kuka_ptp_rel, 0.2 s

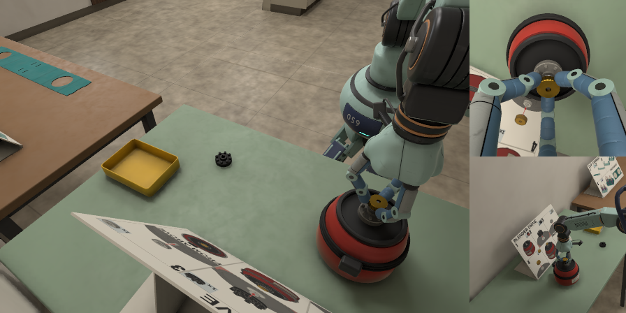R joints -33 29 76 -6 67 -83, 471 300 154, 0 0 -100, -46 89 0, 21, tips 0 -17 146, 16 9 146, -18 10 146. Torso joints 235. Camera 804 402 537, -37 -60 -71, -83 56 -4

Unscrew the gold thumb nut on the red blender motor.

PTP_REL {A1 0.00, A2 0.00, A3 -0.02, A4 0.03, A5 0.03, A6 -21.55}
GRIP(6.3)
